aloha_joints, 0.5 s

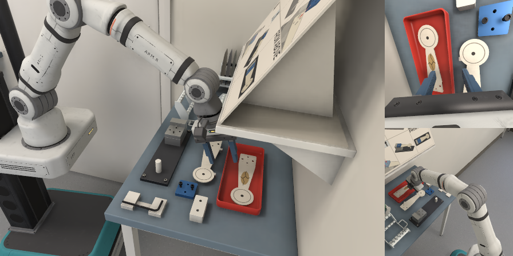R joints 15 33 86 3 43 81, 704 -161 55, 33 -5 -94, -94 13 -33, 56. Torso joints 371. Camera 663 -742 553, -7 82 -57, 99 12 4
[0.258, 0.569, 1.496, 0.058, 0.744, 1.413, 0.51, 0.371]

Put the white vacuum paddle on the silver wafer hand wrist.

[0.202, 0.633, 1.395, 0.008, 1.112, 1.513, 0.51, 0.371]
